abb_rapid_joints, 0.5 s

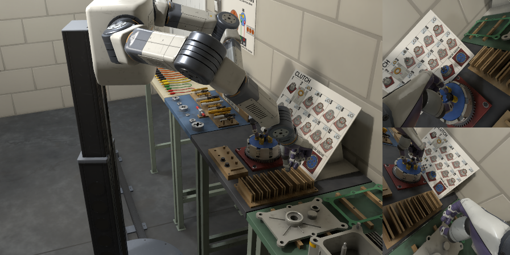R joints 103 51 -145 90 -38 13 130, 566 -296 1022, 0 0 -100, 71 70 0, 10, tips 15 34 124, 23 59 125, 6 59 126, -10 40 66, -21 39 59. L joints 75 14 -112 96 33 -76 108, 518 -5 981, 0 2 -100, -99 -10 0, 11, tips 15 -28 124, 15 -66 125, 7 -42 70, -10 -40 62, -22 -40 56. Torso joints 899. Base. Camera 290 -1413 1746, -2 89 -46, 100 1 -2
T_ROB_R: MoveAbsJ [103.4,50.9,-144.8,90.1,-38.5,13.1,129.5], vmax, fine, tool0;
T_ROB_R: g_MoveTo 10.0;
T_ROB_R: Set_thumb [15.3,34.2,124.4];
T_ROB_R: Set_index [23.2,59.2,125.0];
T_ROB_R: Set_middle [6.0,59.3,125.6];
T_ROB_R: Set_ring [-10.1,40.0,66.0];
T_ROB_R: Set_little [-21.4,39.2,59.3];
T_ROB_L: MoveAbsJ [75.2,13.6,-112.2,96.4,33.3,-75.8,107.7], vmax, fine, tool0;
T_ROB_L: g_MoveTo 11.3;
T_ROB_L: Set_thumb [14.9,-27.9,124.1];
T_ROB_L: Set_index [15.3,-66.4,125.1];
T_ROB_L: Set_middle [6.6,-41.9,70.1];
T_ROB_L: Set_ring [-10.1,-40.4,62.2];
T_ROB_L: Set_little [-21.8,-39.9,56.3];
Set_torso [899.1];
Set_base [0.0,0.0,0.0];

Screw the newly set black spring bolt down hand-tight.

T_ROB_R: MoveAbsJ [103.4,51.0,-144.7,90.1,-38.5,13.2,129.5], vmax, fine, tool0;
T_ROB_R: Set_thumb [16.1,34.7,124.4];
T_ROB_R: Set_ring [-10.1,40.0,65.5];
T_ROB_R: Set_little [-20.7,39.3,58.8];
T_ROB_L: MoveAbsJ [64.9,-2.6,-96.4,68.9,47.2,-109.6,146.8], vmax, fine, tool0;
T_ROB_L: g_MoveTo 6.9;
T_ROB_L: Set_thumb [14.9,-31.8,124.1];
T_ROB_L: Set_index [16.3,-57.1,125.2];
T_ROB_L: Set_middle [5.7,-43.9,73.8];
T_ROB_L: Set_ring [-9.8,-40.2,66.2];
T_ROB_L: Set_little [-21.4,-39.5,58.7];
Set_base [0.0,-0.1,0.0];
